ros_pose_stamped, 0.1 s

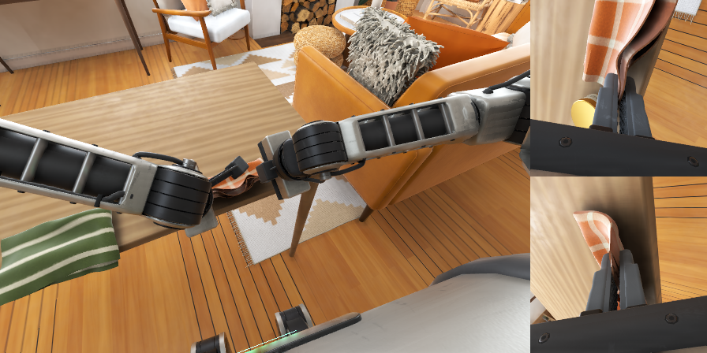R 404 -112 64, 51 21 -84, -84 -11 -54, 5. L 385 31 65, 54 1 -84, -84 -10 -53, 5. Base. Head -17 53. Camera 111 -22 462, 58 -18 -80, -30 -95 0
right_pose: {position: {x: 0.4037, y: -0.1124, z: 0.0640}, orientation: {x: -0.732, y: 0.618, z: -0.134, w: 0.254}}
right_gripper: {position: 0.0049}
left_pose: {position: {x: 0.3853, y: 0.0314, z: 0.0646}, orientation: {x: -0.714, y: 0.642, z: -0.205, w: 0.190}}
left_gripper: {position: 0.0045}
base: {forward: 0.0000, left: 0.0000, turn_left: 0.000}
head: {pan: -0.301, tilt: 0.921}

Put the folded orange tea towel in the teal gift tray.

right_pose: {position: {x: 0.4130, y: -0.1115, z: 0.0822}, orientation: {x: -0.737, y: 0.624, z: -0.116, w: 0.233}}
right_gripper: {position: 0.0021}
left_pose: {position: {x: 0.3937, y: 0.0328, z: 0.0830}, orientation: {x: -0.721, y: 0.646, z: -0.187, w: 0.168}}
left_gripper: {position: 0.0040}
head: {pan: -0.298, tilt: 0.919}
